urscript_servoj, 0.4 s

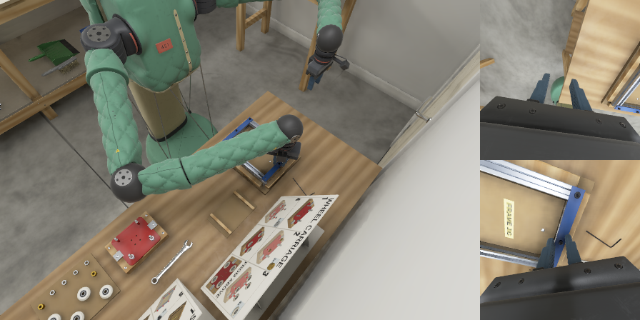R joints 81 32 -78 99 83 -98 -54, 795 -65 69, 0 0 -100, 87 49 0, 21. L joints 89 57 -79 116 -86 99 59, 692 272 152, -1 0 -100, -1 -100 0, 40. Torso joints 594. Base. Camera 1018 -549 974, -32 37 -87, 74 67 2
servoj([1.4219, 0.5645, -1.3688, 1.7223, 1.4545, -1.7031, -0.9481]) # right
rq_move(206) # right
servoj([1.5561, 0.9901, -1.3851, 2.0208, -1.5060, 1.7278, 1.0275]) # left
rq_move(163) # left
set_torso([0.594])
set_base([0.000, 0.000, 0.0000])

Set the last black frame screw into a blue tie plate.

servoj([1.4242, 0.5626, -1.3680, 1.7202, 1.4559, -1.7056, -0.9484]) # right
rq_move(218) # right
set_base([0.000, 0.000, -0.0003])
